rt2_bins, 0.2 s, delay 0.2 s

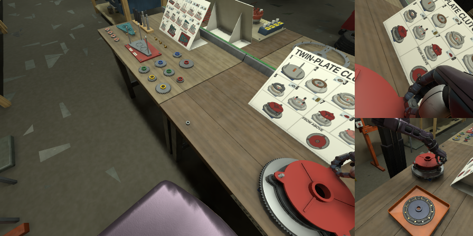R 559 -171 974, -1 0 -100, 86 51 -1, 10, tips 10 29 104, 21 48 105, 4 53 106, -8 36 47, -18 35 43. Base. Head 50 55. Camera 98 54 1432, 37 44 -82, 77 -64 0

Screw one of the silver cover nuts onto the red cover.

0 130 128 128 127 128 65 255 128 127 128 128 128 128 128 128 128 128 128 128 128 128 128 128 128 128 128 128
